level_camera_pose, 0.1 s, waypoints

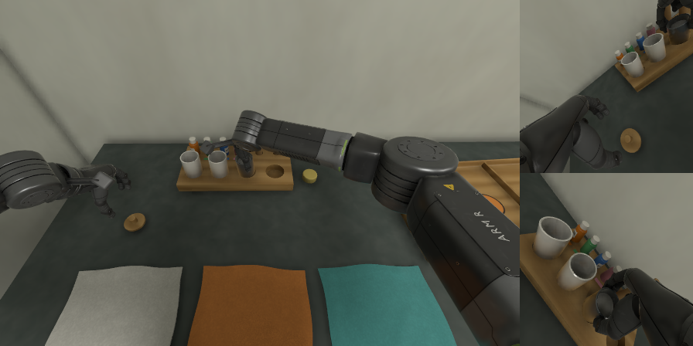R -46 509 511, 10 99 5, -31 -1 95, 46, tips 15 16 124, 24 77 125, 5 76 125, -10 43 56, -22 42 51. L -351 475 343, 0 100 0, 1 0 -100, 68, tips 15 -6 124, 24 -88 125, 6 -88 125, -10 -40 66, -21 -39 59. Base. Head 3 46. Camera 591, 0 74 67, 100 0 0
R489627378510599505469499595046t500500500i500500500m500500500r500500500l500500500 L412619336500600500501500400068t500500500i500500500m500500500r500500500l500500500 B500500500 E500500

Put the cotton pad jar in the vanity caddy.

R488628378510599505469498595032t502524495i499488498m500490498r500499500l501499501 L412619336501600500500500400068i501500500 E498500
